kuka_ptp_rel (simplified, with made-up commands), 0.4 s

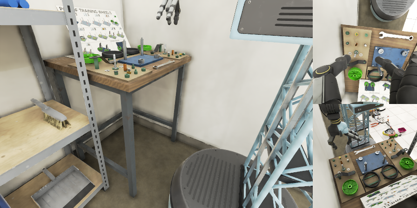R joints 64 31 35 110 -24 47 -106, 553 -359 1018, -1 1 -100, 0 100 1, 71, tips 0 -53 176, 30 125 157, 0 41 178, -30 125 157. Torso joints 530. Base. Camera 146 586 1012, 40 -78 -49, -88 -48 3

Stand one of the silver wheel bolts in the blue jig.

PTP_REL {A1 -0.54, A2 0.41, A3 -0.13, A4 -0.50, A5 -0.16, A6 0.14, A7 0.39}
GRIP(51.0)
SET_thumb({thumb_x 0.0, thumb_y 8.0, thumb_z -0.5})
SET_middle({middle_x 0.0, middle_y -2.7, middle_z -0.4})
